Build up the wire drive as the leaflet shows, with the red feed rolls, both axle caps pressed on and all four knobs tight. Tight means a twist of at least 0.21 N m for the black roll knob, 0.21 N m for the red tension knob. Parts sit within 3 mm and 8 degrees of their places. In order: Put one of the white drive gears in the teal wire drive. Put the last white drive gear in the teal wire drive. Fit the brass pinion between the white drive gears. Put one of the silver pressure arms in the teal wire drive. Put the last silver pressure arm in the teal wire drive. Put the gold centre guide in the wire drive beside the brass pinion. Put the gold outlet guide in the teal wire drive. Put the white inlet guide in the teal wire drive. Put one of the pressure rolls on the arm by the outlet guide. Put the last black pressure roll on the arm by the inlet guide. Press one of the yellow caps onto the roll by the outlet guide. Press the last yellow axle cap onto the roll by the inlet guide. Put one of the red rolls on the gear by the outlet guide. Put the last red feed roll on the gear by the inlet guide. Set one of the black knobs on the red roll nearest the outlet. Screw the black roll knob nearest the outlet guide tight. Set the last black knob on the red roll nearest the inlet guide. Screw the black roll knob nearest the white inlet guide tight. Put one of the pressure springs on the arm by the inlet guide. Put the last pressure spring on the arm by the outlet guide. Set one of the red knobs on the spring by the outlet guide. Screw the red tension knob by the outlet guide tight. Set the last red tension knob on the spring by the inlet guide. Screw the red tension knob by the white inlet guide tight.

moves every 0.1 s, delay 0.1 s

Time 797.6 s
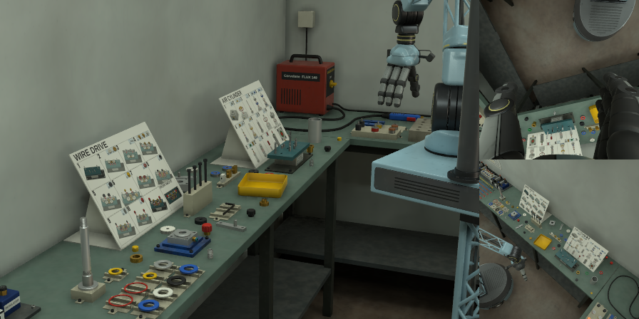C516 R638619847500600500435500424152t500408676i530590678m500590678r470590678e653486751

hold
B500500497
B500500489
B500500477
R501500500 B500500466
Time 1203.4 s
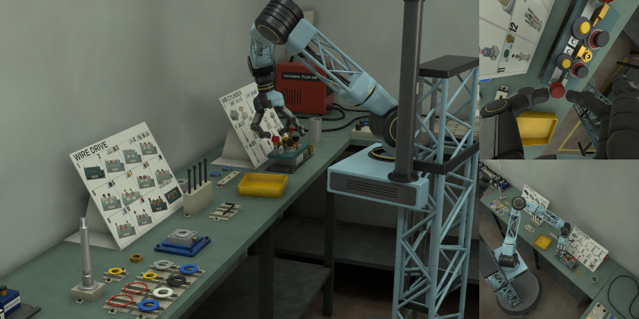C516 R534668901521598504595479523031t500470658i530609670m500524659r470604672e536545797

R500500499501448500500i500510492m500502501r500515489
R501500499501449499500t500501500i500508493r500512490
R501500499501450500500r500509493
R501499499500452500500r500505496
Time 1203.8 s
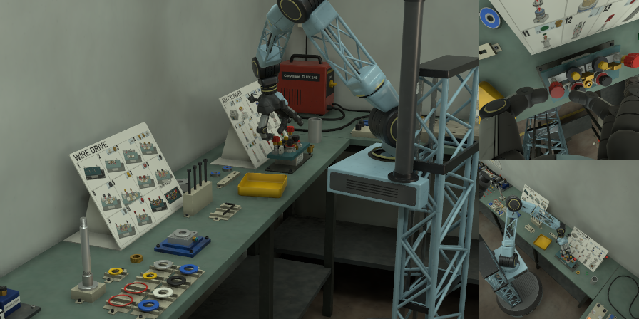C516 R534668901513598517558478579034t500470658i530621660m500527660r470619661e550533799

R502499500500455500500i500502498
R501500500500458501500i500501499
R501500500500463501500
R501499500500467500500
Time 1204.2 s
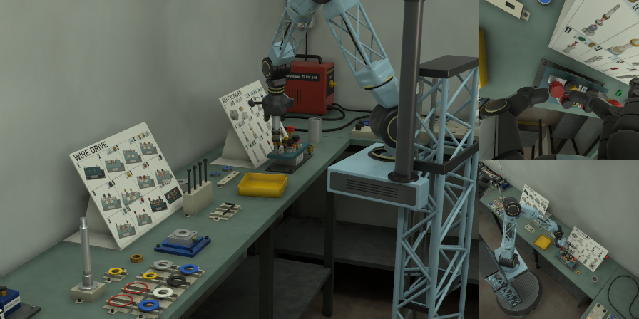C516 R533668901499598522493478597034t500470658i530624657m500527660r470624657e569521810

R500499500500469500500e524491519
R500499501500470501500
R501500500499471501500
R501500500499471500500
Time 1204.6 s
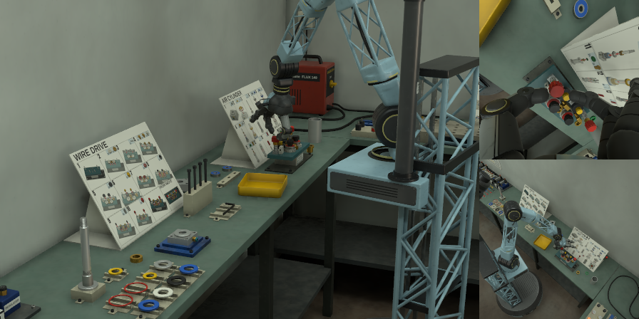C516 R533668901489598519447478582034t500470658i530624657m500527660r470624657e581517819

R501500500500470500500
R501500501500470501500
R501500501499469501500
R500500500499469500500
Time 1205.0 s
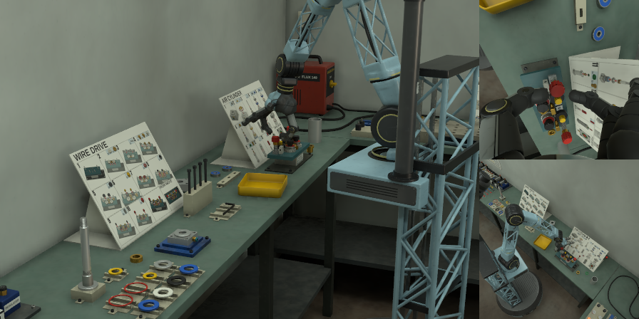C516 R533668901481598511414478545034t500470658i530624657m500527660r470624657e589515828

R500500500500468500500
R501500501500466500500
R501500501499465500500e499503514
R500500501499463500500
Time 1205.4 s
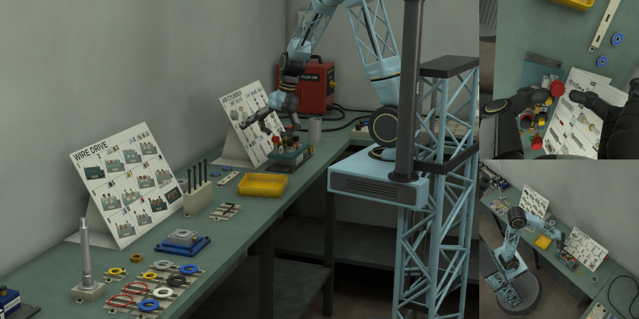C516 R533668901479598502402479504034t500470658i530624657m500527660r470624657e591516833

R499500500500460500500
R500500501500458500500
R500500501499455500500
R499500501499453500500
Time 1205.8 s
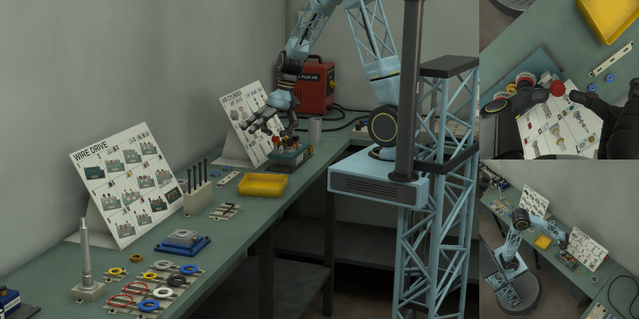C516 R533668901482598489418479447034t500470658i530624657m500527660r470624657e590518840

R500500501500451500500
R500501500500448499500e490508513
R499503499500446499500
R499506499500446499500m500499500
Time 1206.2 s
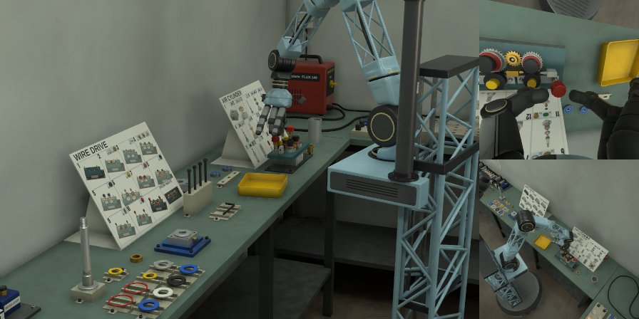C516 R534668901494598479477479405034t500470658i530624657m500527660r470624657e587521847

R500507499500453500500t500504500m500496500
R500508498500462500500t500505500m500495500
R500506499500475499500m500495500e501503509
R500503499500490499500t500504500m500495500
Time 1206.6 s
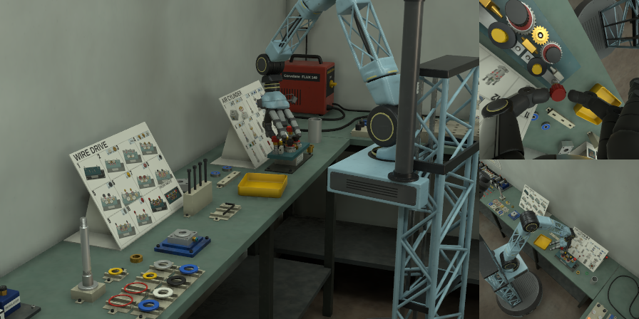C516 R534671900509598481546479414028t500473658i530624657m500524660r470624657e584524851

R501501499t500498500m500499500
Rt500502498i500498502m500494497r500498502
Rt500505497i500494505m500490495r500493506
Rt500508496i500493506m500487494
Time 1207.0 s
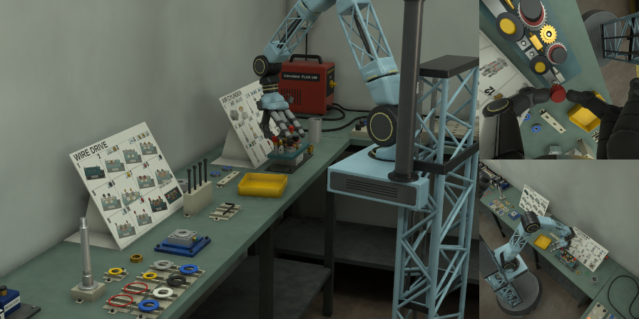C516 R534671900512598482553478418025t500473658i530624658m500521660r470624658e585524853

Ri500492506r500492506
R500500500500509500500t500509496i500492506m500487495r500492506
R500500500500522500500t500510496i500492506m500488495r500492506
R500501500500536500500i500492505r500492505
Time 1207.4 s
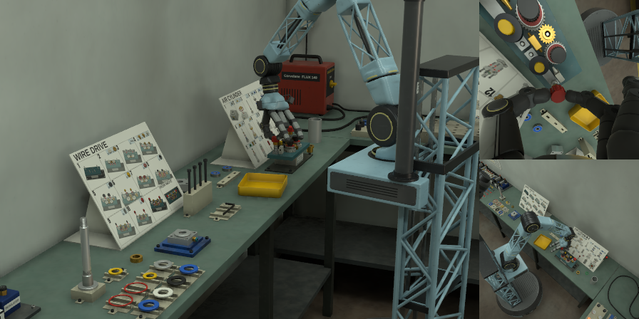C516 R534671900511598481549478415024t500473658i530615664m500520659r470615665e585524853

R500501500500547500500i500492505r500492505
R499501500500553501500i500492505r500492505
R499501500500554501500i500492505r500492505
R499501500500553500500i500492505r500493504
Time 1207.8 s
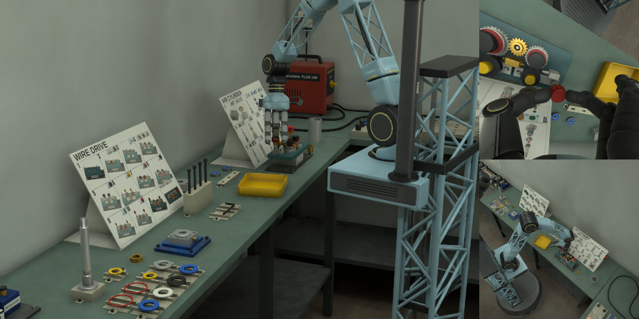C516 R533671900497598479487479403024t500474658i530606671m500520659r470606671e587522851

R499501501500551500500i500493504e502493484
R499501501500549501500
R498501501500546501500
R498501502500543500500i500499500r500498501
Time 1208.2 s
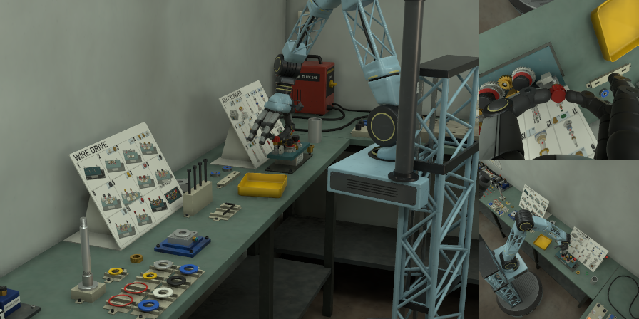C516 R533671900483598488422479441024t500474658i530598676m500521659r470599675e589519844

R499501502500541500500
R499501502500539500500
R499501502500537500500i500498500
R499501501500535500500
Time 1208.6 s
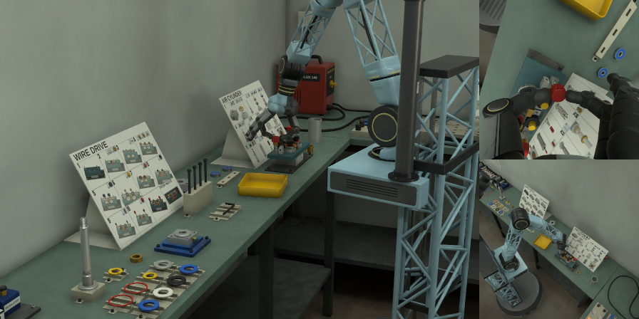C516 R533671901479598500402479499023t500474658i530596676m500520659r470598676e590517837

R499501501500533501500
R499501501500533501500e488500482
R499501501501532500500
R499501501501532500500
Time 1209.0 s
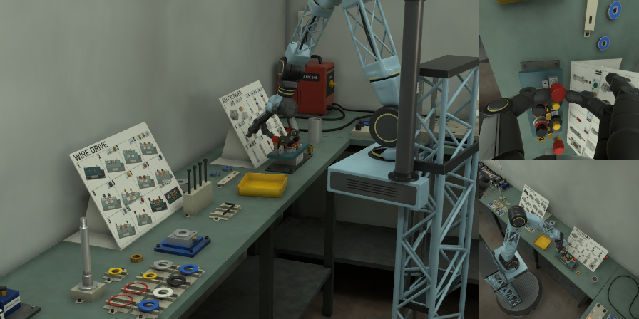C516 R533671901482598511417478552023t500474658i530594676m500520659r470597676e585517828

R499501502500531500500
R499501502500530500500
R499501502501530500500
R499501502501530500500
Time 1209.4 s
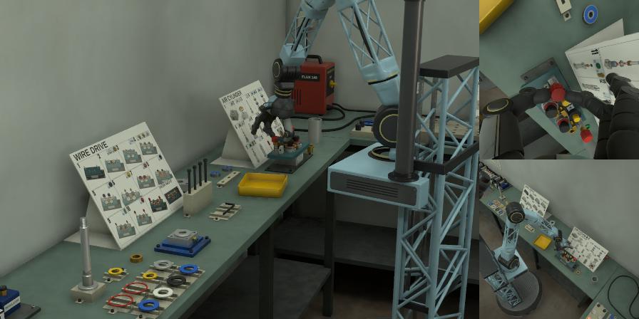C516 R533671902489598518450479584023t500473658i530594676m500519659r470597676e577518820

R499501502500530499500m500490496r500499500
R499501502500533499500
R499501502501537500500
R500501502501541500500t500510495m500490497r500498500e457523470
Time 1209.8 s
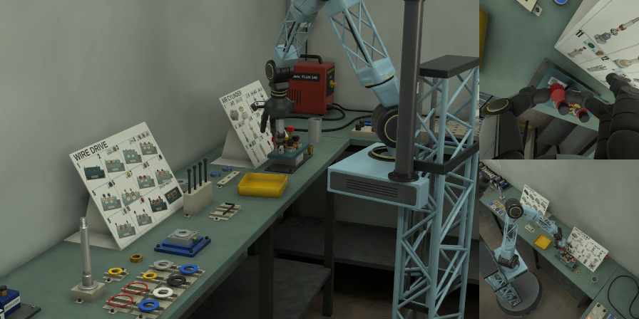C516 R534671902498598520489480597023t500473658i530594676m500519659r470596676e568522813

R500501502501544499500
R500501502501546499500
R500501502501548500500
R500501502500550500500
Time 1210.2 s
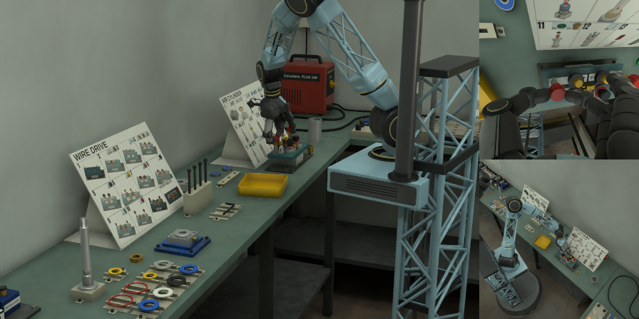C516 R534671901513598517559479578023t500473658i530594676m500519659r470594676e545536799

R500501502500551499500
R501501502500551499500
R501501502500552499500
R501501502499552500500e470535509
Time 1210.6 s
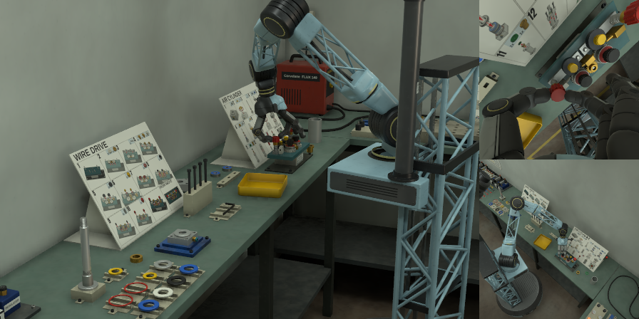C516 R534671901521598503597479514023t500473658i530594676m500519660r470594676e530552797

R501501501499549500500t500506497m500494498
R501501501499541500500t500501500m500499500
R501500501499525500500t500499500m500501500
R501497502500498500500
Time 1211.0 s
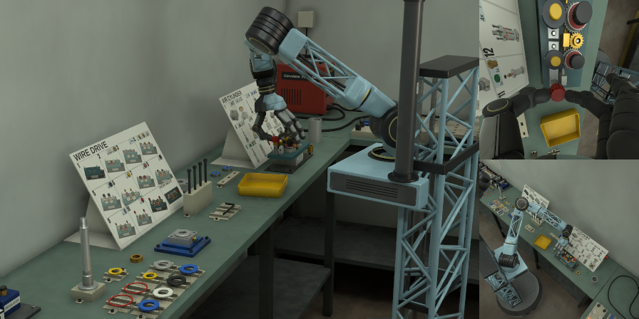C516 R534671900519598490587479455023t500473658i530594676m500520660r470594676e523560800

R500494502500473500500t500498500
R499491500500457500500m500501500
R498492500500450499500t500496500i500502499m500504500r500502499e523473486
R499496499500448499500i500516492m500506500r500516492e526471488
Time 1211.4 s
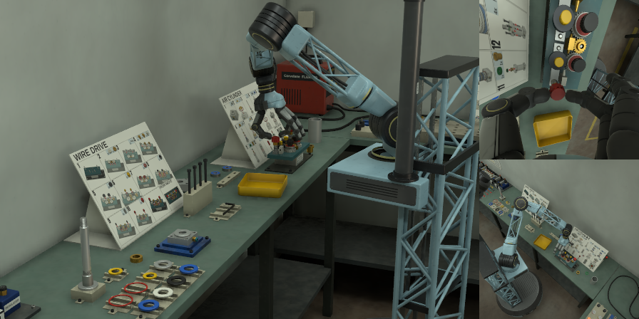C516 R534669901521598498597479492026t500472658i530594676m500521660r470594676e530552798

R500499499500448500500t500499500i500520489m500506500r500520489e531467493
R501499499500448500500
R501500499501448500500i500516489r500516489
R500500499501449500500i500511492r500511492
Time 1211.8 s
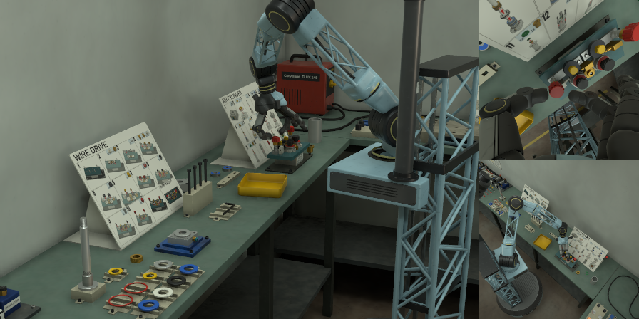C516 R534668901517598513574479564034t500470658i530613666m500527660r470613666e545536798

R501499499501451500500i500509493r500509493
R501500500500454501500
R501500500500456501500i500502498r500502498
R501499500500461500500
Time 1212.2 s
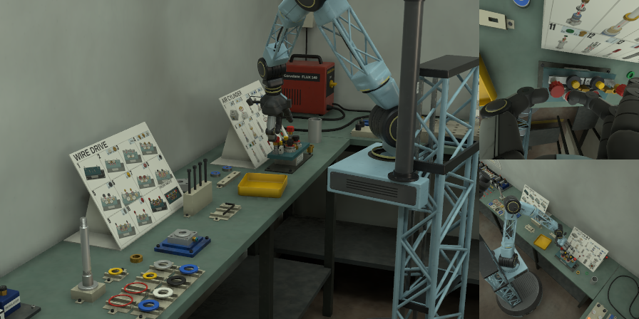C516 R533668901503598521511479597034t500470658i530624658m500528660r470624658e566523808

R501499499500466500500i500501499
R500500500500468501500i500503497r500503497
R501500501500469501500i500503497
R501499501500470500500
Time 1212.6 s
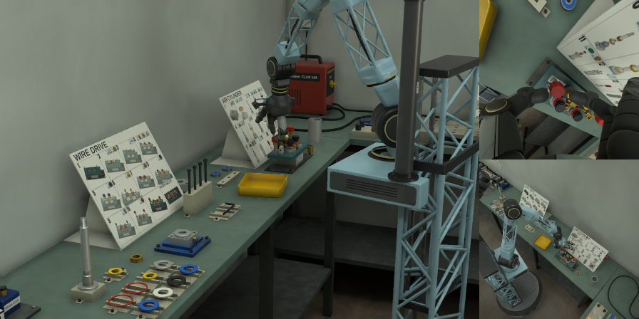C516 R533668901492598520460478589034t500470658i530623659m500528660r470622659e579517818

R500499500499471500500i500503497
R500500500499471501500
R501500501500470501500
R501500500500469500500e510499514
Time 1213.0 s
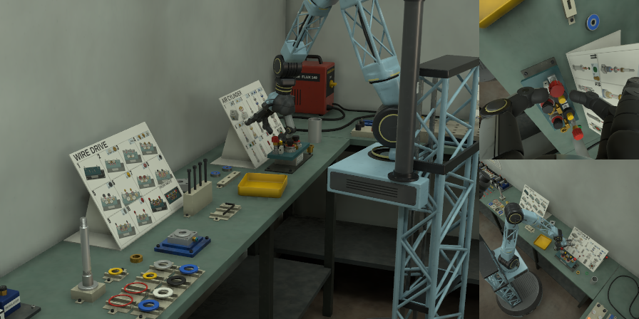C516 R533668901484598514424478562034t500470658i530622659m500528660r470622659e587516826

R501500500499469500500
R500500500499468500500
R501500501500466500500
R500500501500465500500
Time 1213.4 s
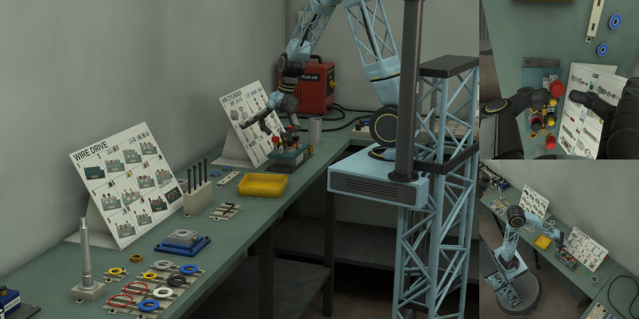C516 R533668901479598505404479519034t500470658i530622659m500528660r470622659e590516832

R500502501499465500500
R499505500499463500500
R499506500499463500500t500502500i500503497m500498500r500502498
R499507499499465500500t500505500m500495500e492508516
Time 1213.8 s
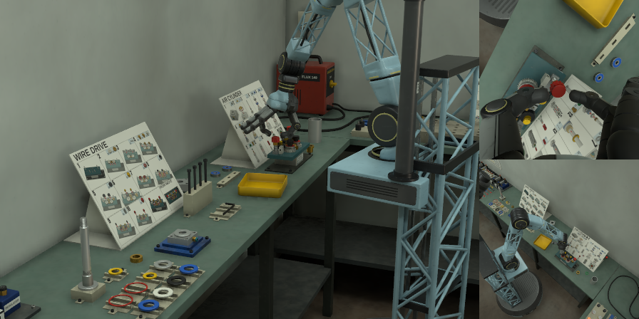C516 R533670901480598493409479465034t500470658i530622659m500528660r470622659e589518840

R499507499500471500500e492507513
R499505499500484500500t500504500i500503497m500495500e495504508
Rt500498500m500495500
Rm500499500
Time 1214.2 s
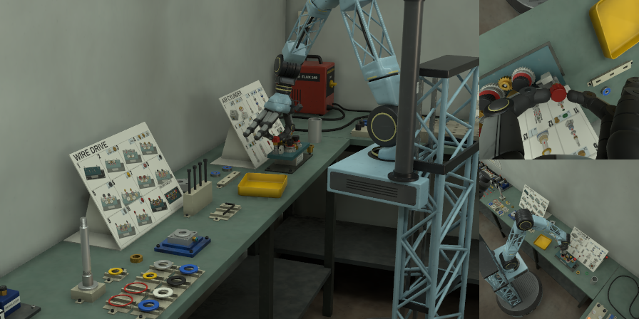C516 R533672901484598486426479436026t500474658i530621660m500523660r470621660e587520843

R500500500500500500500t500502498i500502498m500495497r500502498
Rt500506497i500498501m500491495r500498501
R500500500t500509496i500495504m500488494r500494505
R500500500500504500500t500510496i500494505m500485493r500493505
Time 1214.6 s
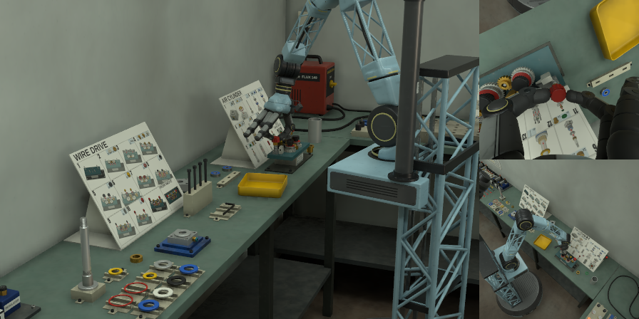C516 R533672901484598486426479436024t500473657i530617663m500521659r470618663e587520843

R500500500500515500500t500513494i500495503m500481490r500495504
R500500500500527501500i500496503r500496503
R499500500500535501500t500515493m500478489r500498501
R499500501500540500500i500494504
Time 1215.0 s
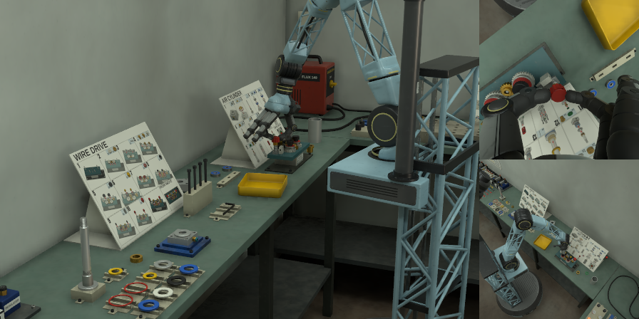C516 R533672901481598490414479453023t500474658i530611668m500520659r470610669e588519841

R499500501500540500500i500498502r500499501
R499500501500537501500r500496502
R499501501500536501500
R499501501500534500500e490499482
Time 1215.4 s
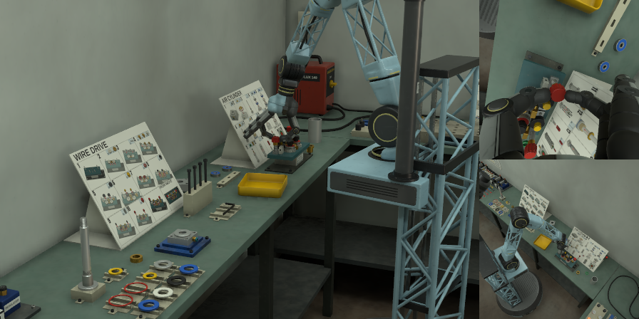C516 R533672901479598502403479510022t500474658i530608670m500519659r470608670e588517834

R499501501501532500500t500516492r500495502
R499501501501532500500r500495503
R499501502501531501500r500494503
R499501502501530500500
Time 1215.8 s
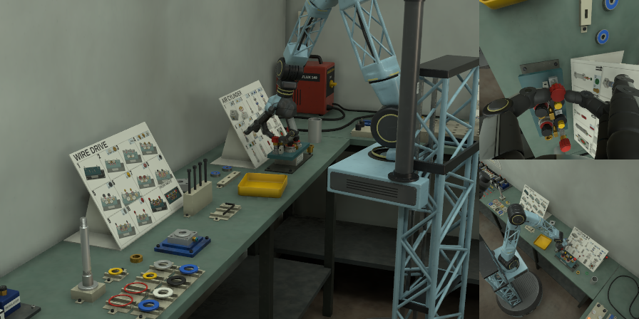C516 R533672901483598512420479556022t500474658i530607671m500519659r470601673e583517827

R499501502500530500500
R499501502500531500500m500480490r500497501
R499501502501531500500e472509476
R499501502502531500500
